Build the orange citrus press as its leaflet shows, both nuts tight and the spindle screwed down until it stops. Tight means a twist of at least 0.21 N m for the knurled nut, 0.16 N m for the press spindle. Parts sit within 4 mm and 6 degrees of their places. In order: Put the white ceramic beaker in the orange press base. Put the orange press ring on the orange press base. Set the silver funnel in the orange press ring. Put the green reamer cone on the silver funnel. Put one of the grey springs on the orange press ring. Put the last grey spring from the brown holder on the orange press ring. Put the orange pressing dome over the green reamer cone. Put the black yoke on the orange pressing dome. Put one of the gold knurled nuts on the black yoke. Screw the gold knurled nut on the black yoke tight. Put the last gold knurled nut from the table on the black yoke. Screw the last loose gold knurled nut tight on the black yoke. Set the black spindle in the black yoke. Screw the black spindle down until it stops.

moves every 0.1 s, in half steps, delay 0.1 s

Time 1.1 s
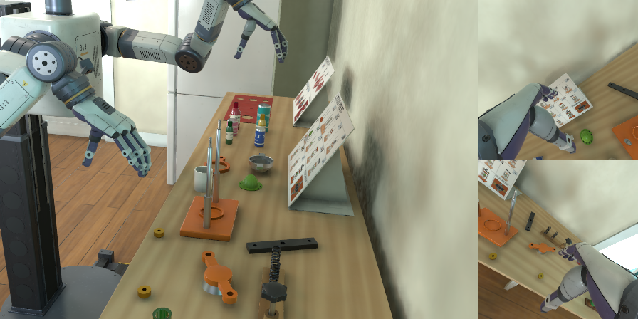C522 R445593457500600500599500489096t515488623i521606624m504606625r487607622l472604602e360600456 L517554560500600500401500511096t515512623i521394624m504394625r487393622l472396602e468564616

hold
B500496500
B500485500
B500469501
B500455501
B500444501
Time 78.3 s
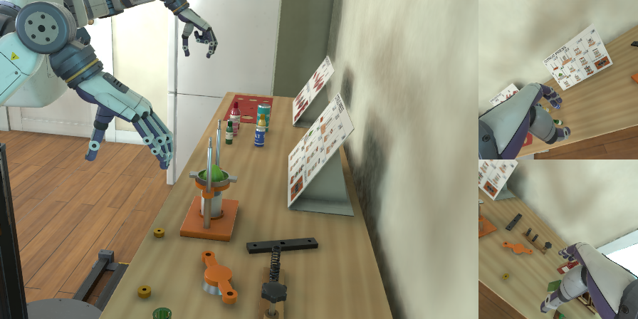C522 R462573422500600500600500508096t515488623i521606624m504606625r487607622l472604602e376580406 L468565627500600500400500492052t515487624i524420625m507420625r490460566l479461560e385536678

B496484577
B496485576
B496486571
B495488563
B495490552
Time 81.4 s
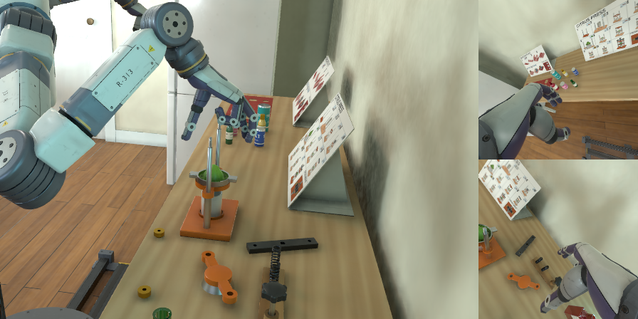C522 R493574454497600499598503521096t515488623i524605624m506606625r490540566l479539560e421576408 L427565649500600501410500457052t515487624i524420625m507420625r490460566l479461560e327536665

R496498489499546494500e485466480
R498498493501530496500e490476487
R500498497500514497500
hold
hold
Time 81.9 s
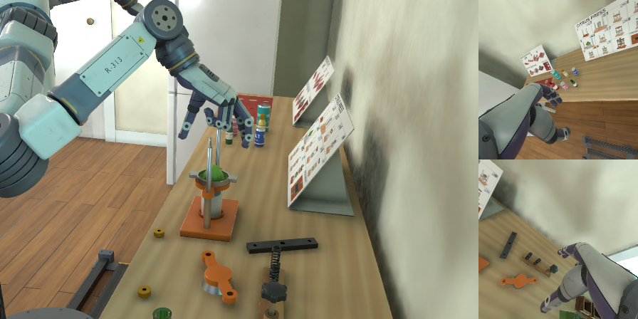C522 R492574451500600500599500489096t515488623i524605624m506606625r490540566l479539560e417570404 L426565649500600500410500457052t515487624i524420625m507420625r490460566l479461560e327536665

hold
R511518499t500509501i500488501m500491500
R524536496t500512501i500485501m500488500
R542564495t500513501i500487500m500488500
R555580492t500512500i500489500m500488500
R565594492t500513500i500488500m500488500
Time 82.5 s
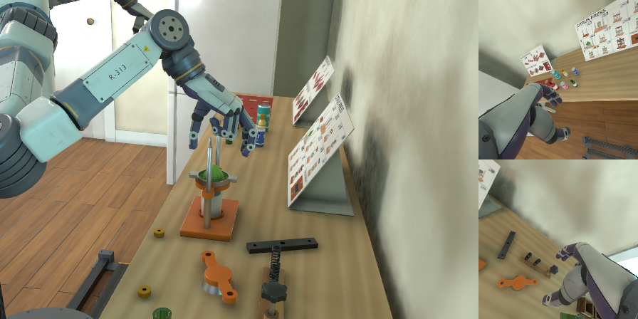C522 R496580450500600500599500489079t515499624i524591625m506595625r490540566l479539560e417570404 L426565649500600501410500457052t515487624i524420625m507420625r490460566l479461560e327536665

R566600493t500513500i500488500m500488500e508490499
R569604493t500511500i500495500m500489500e515482497
R570606489t500504500i500497500m500495500e524476498
R570610486t500503500m500496500e534474502
R568608485t500503500i500496500
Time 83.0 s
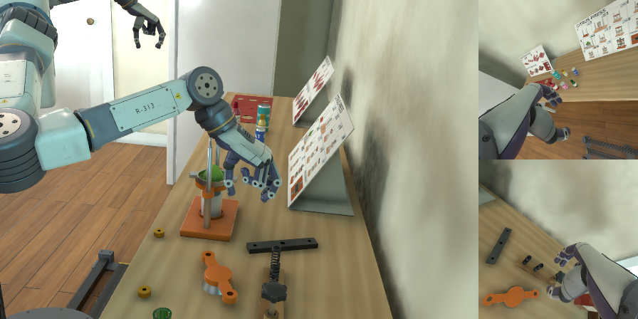C522 R512603449499600500599501489048t515515624i524579625m506579625r490540566l479539560e420567404 L426565649500600501410500457052t515487624i524420625m507420625r490460566l479461560e327536665

R563606488t501516498i499490499m500491498r500501498l500501498
R555598492t500505499i500497499m500497499r500501500l500500499
R536580496t500497500i500503500m501501500r500500501
R518562499
R506536502
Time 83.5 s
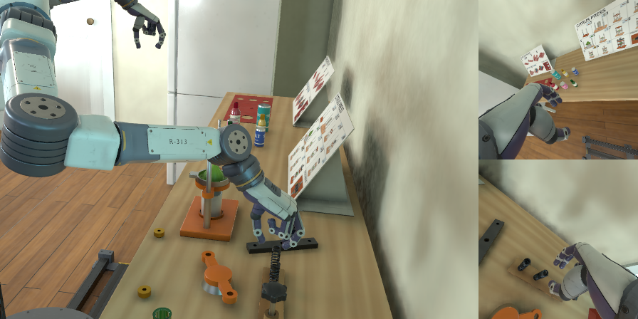C522 R525627446499600500599501489036t515523624i524573625m506574624r490541566l478539559e431562407 L427565649500600501410500457052t515487624i524420625m507420625r490460566l479461560e327536665

Ri500501500
hold
hold
hold
R504512501
R508524503
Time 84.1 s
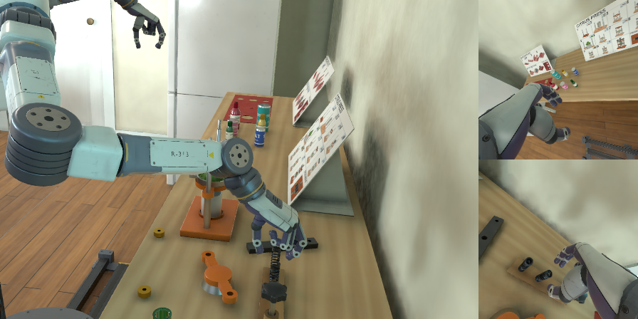C522 R526631447500600500599500489045t515517624i524577625m507577625r490540566l478539559e431566408 L427565649500600501410500457052t515487624i524420625m507420625r490460566l479461560e327536665

R509534505501500498500
R506536505
R503534502
R502532501
R503518500
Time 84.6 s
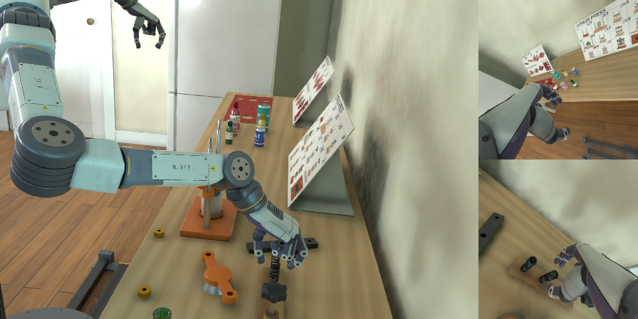C522 R527638447500600500599500489045t515517624i524577625m507577625r490540566l478539559e431572410 L427565649500600501410500457052t515487624i524420625m507420625r490460566l479461560e327536665

hold
hold
hold
Rt500505500i500495500m500495500
hold
Rt500505500
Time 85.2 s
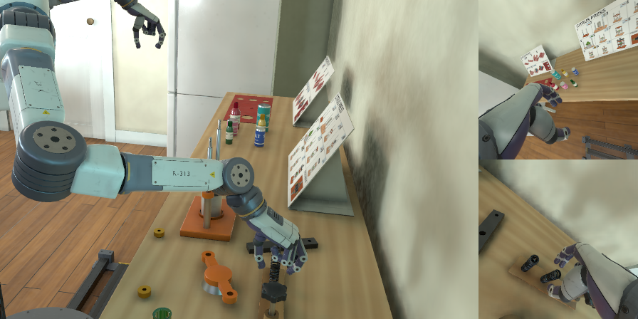C522 R527640447501600500599499489041t515519624i524575625m507574625r490540566l478539559e431574411 L426565649500600501410500457052t515487624i524420625m507420625r490460566l479461560e327536665

Rt500504500i500496500m500495500
Rt500504500i500496500m500495500
Ri500496500
Rt500504500i500496500m500495500
Rt500504500i500496500m500495500
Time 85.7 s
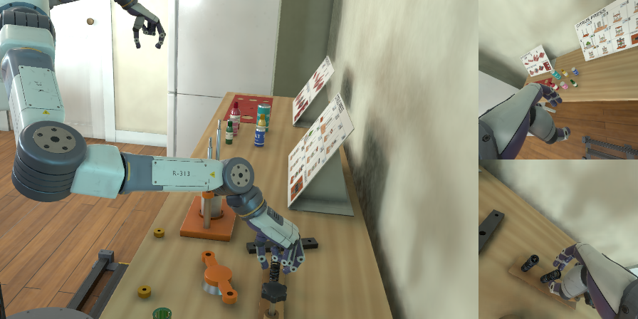C522 R527640447501600500599499489028t515525624i524568625m507567625r490540566l478539559e431574411 L426565649500600501410500457052t515487624i524420625m507420625r490460566l479461560e327536665

Rt500504500i500496500
Rt500504500i500495500m500495500
Rt500504500i500495500m500495500
Rt500504500i500495500m500495500
Rt499500500i500495500m499500500
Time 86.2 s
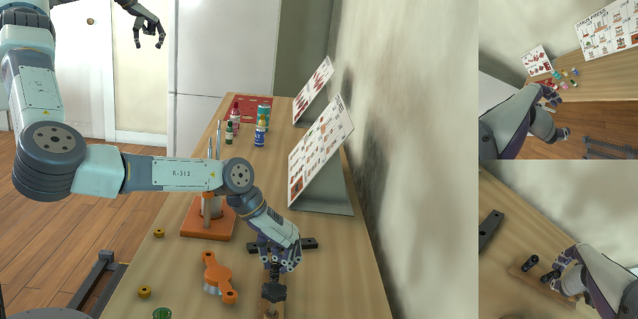C522 R527640447501600500599499489016t516530625i524561625m507560625r490540566l478539559e431574411 L426565649500600501410500457052t515487624i524420625m507420625r490460566l479461560e327536665

Ri500495500
Ri500495500
Rt501510498i499497499m500495499r500500499
Rt502518495i499495498m500492497r500500497l501501498
Rt502513497i499498498m500494498l501501497
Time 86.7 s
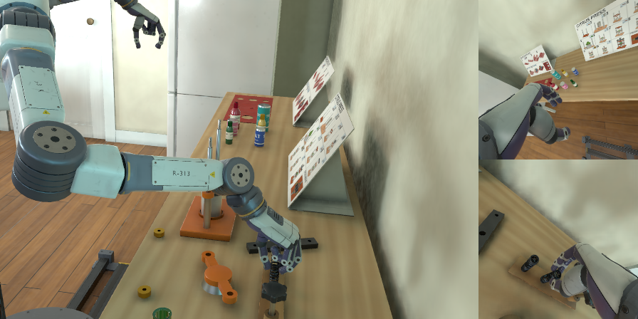C522 R527640447501600500599499489013t515530625i524557626m506559625r490540566l478539559e431574411 L426565649500600501410500457052t515487624i524420625m507420625r490460566l479461560e327536665

Rt502513496i499495497m500494497r500500497
R500498500t502516495i498493497m500492496r500500497l501500498
R500482500i498492497r500500497l501500498
R500462503r500500497l500500498
R501440506t501517494m499491496r500500497l500500498
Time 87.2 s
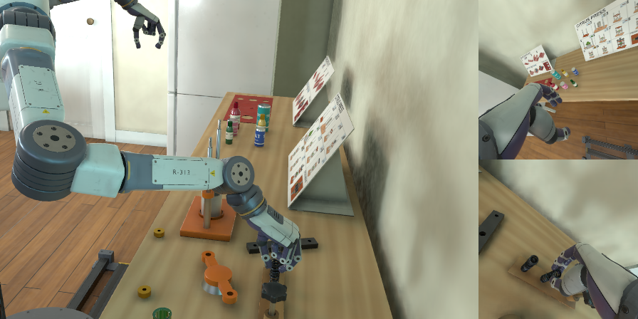C522 R527639447501600500599499489012t516532624i524558625m506559625r490540561l479540555e431574411 L427565649500600501410500457052t515487624i524420625m507420625r490460566l479461560e327536665

R499432517l500500498
R490428545r500501497l500501498
R478430574t501517494i499491497l500501498
R468434592t501518494
R464434601500500500500t502520493i498490496m500489495r500501499l500501499
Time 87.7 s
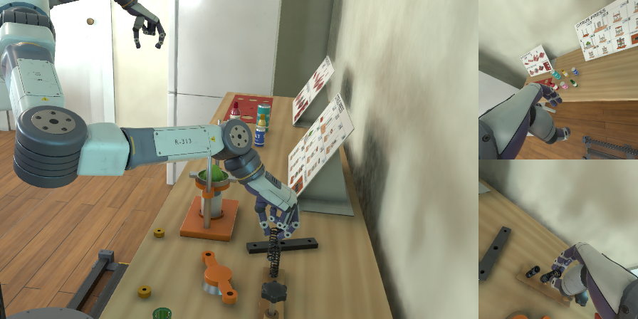C522 R525623457501600500599499489011t516533624i524558625m505559625r490541557l478541552e433567409 L427565649500600501410500457052t515487624i524420625m507420625r490460566l479461560e327536665

R464436604501500498500t502521492i497489496
R467436604r500501499l500501499
R467436601r499501499
R464432598
R462430597
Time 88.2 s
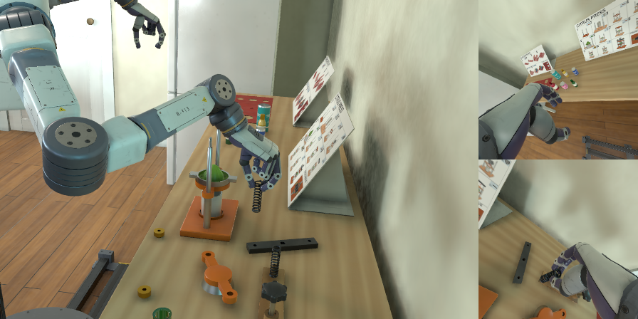C522 R516608481502600501599498489011t516533624i523559625m506559625r490542556l478542551e439573416 L426565649500600501410500457052t515487624i524420625m507420625r490460566l479461560e327536665

R462430597501500498500
R465434600
R464436604
R462436607e577504596
R461436609e581474588
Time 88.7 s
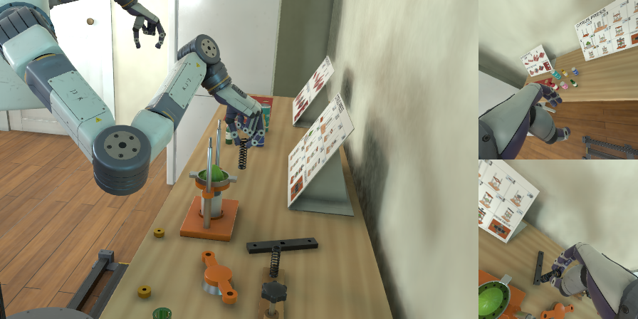C522 R507592504503600501599497489011t516533624i523559625m506559625r489542556l478542551e453582434 L426565649500600501410500457052t515487624i524420625m507420625r490460566l479461560e327536665

R460436603e583436570
R462438597503500500500t501520493r500501500e580398557
R466438595e575372554
R469438595e564364561
R470442593e551378571
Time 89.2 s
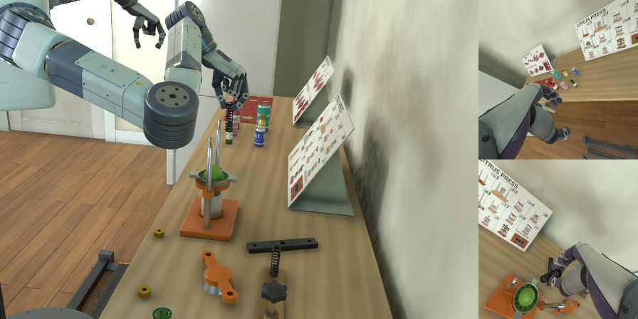C522 R498577528504600502599496489011t516533624i523559625m506559625r490543556l478542551e472565451 L426565649500600501410500457052t515487624i524420625m507420625r490460566l479461560e327536665

R472452587e536398574
R479486562500498500500e520440549
R488518534e508468516
R497530508e500488500
hold
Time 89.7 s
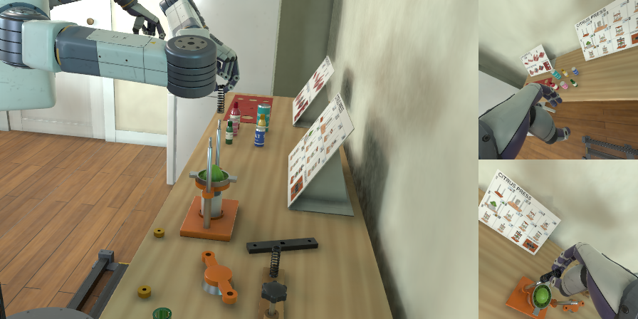C522 R492573543504600502599496489011t516533624i523559625m506559625r490543556l478542551e479545465 L426565650500600500410500457052t515487624i524420625m507420625r490460566l479461560e327536665

hold
hold
hold
hold
hold
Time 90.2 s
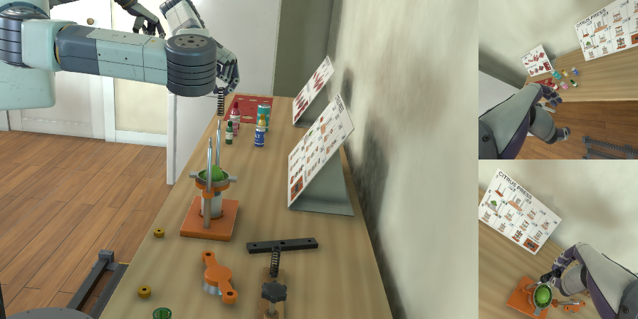C522 R492574543504600502599496489011t516533624i523559625m506559625r490543556l478542551e479544464 L426565649500600500410500457052t515487624i524420625m507420625r490460566l479461560e327536665

hold
hold
R498502499499500502500e500496500
R498504499e500486497
R500506497496500502500e500482500
R500506497e500482500
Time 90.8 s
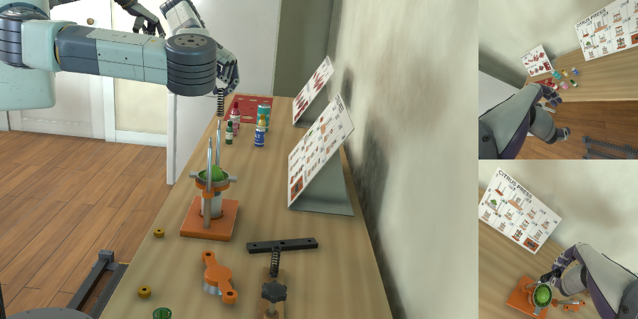C522 R492574542503600501599497489011t516533624i523559625m506559625r490543556l478542551e479543464 L426565649500600501410500457052t515487624i524420625m507420625r490460566l479461560e327536665

R501510498e500486497
R500512500e500488497
R502510501e498488496
R500512500e499488494
R500510500e498486499
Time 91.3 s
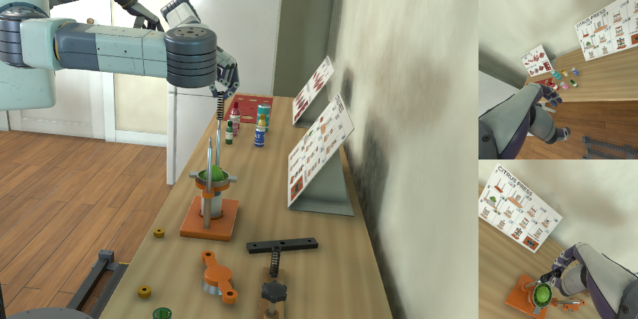C522 R492577542503600500599497489011t516533624i523559625m506559625r490543556l478542551e479540463 L427565649500600501410500457052t515487624i524420625m507420625r490460566l479461560e327536665

R498510499e498484499
R500512500e499488494
R502510501e500492497
R500512500e500500500
R500510500
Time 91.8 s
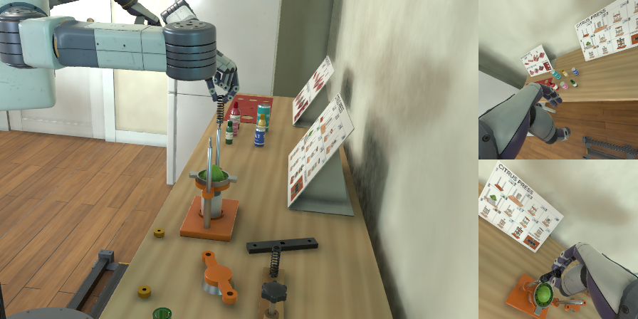C522 R493579542503600500599497489011t516533624i523559625m506559625r490543556l478542551e479537462 L426565649500600501410500457052t515487624i524420625m507420625r490460566l479461560e327536665

R500506500t500520493m500488495
hold
hold
hold
hold
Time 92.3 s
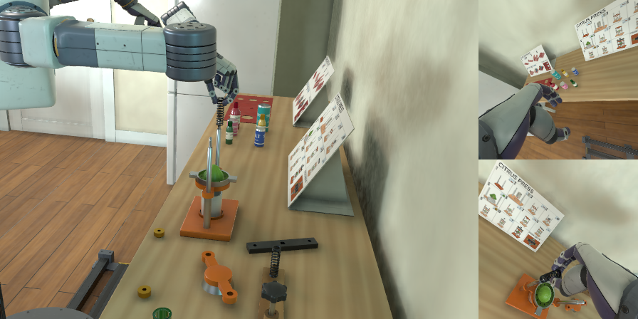C522 R493580542503600500599497489011t515532624i523558625m506559625r490543556l478542551e479538462 L427565649500600501410500457052t515487624i524420625m507420625r490460566l479461560e327536665

R500500500
R500502500
R500504500
R498510499
R498512499
R498512499
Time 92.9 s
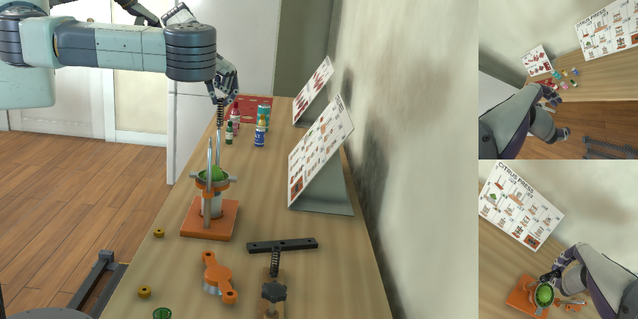C522 R493581542503600500599497489011t515532624i523558625m506559625r490543556l478542551e479538462 L426565649500600501410500457052t515487624i524420625m507420625r490460566l479461560e327536665

R501510498
R500512500
R500512500
R500512500
R500508500t502521493m499488494
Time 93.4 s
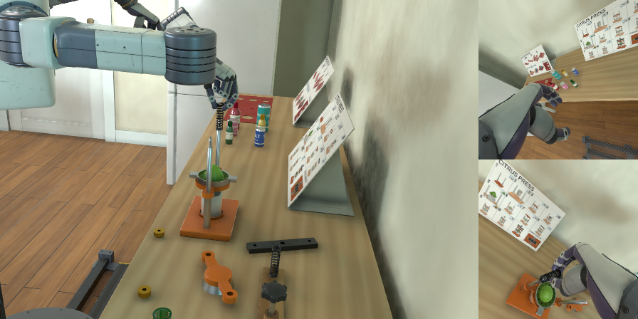C522 R492584542503600500599497489011t515532624i523558625m506559625r490543556l478542551e479540462 L426565649500600501410500457052t515487624i524420625m507420625r490460566l479461560e327536665

hold
hold
hold
R500508500t503522492i499490496m500490495
R500526500
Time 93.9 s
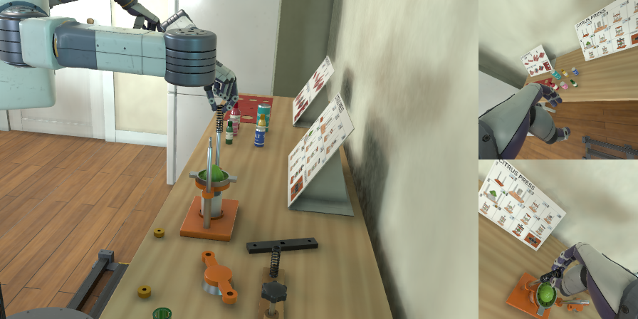C522 R492585542503600500599497489011t515532624i523558625m505558625r490543556l478542551e479540462 L426565649500600501410500457052t515487624i524420625m507420625r490460566l479461560e327536665

R500544500
R500556500
R500562500
R500564500
R500564500
